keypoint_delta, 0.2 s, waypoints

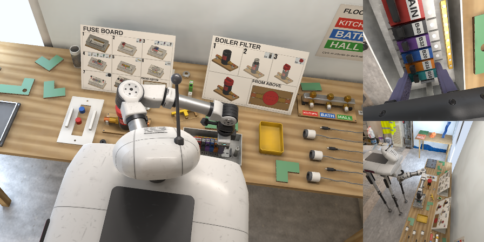R 227 1308 767, 1 100 0, 11 0 99, 44. Base. Camera 2237, 4 83 56, 100 -5 0

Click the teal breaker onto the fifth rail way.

R500501499496501485500500521 B500500500
